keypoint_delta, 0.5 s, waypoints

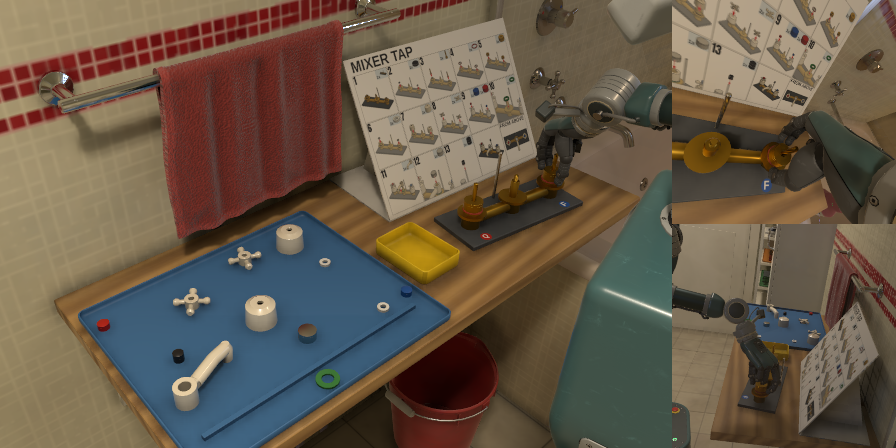R 417 633 1088, 0 100 0, -15 0 99, 44, tips 15 17 125, 23 76 126, 6 77 126, -10 40 66, -21 39 60. Base. Camera 698, 0 57 82, 100 -1 0

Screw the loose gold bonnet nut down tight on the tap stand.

R500500500497500528505500472t499509500i500489500m500489500r500500499l500500499 B500500500
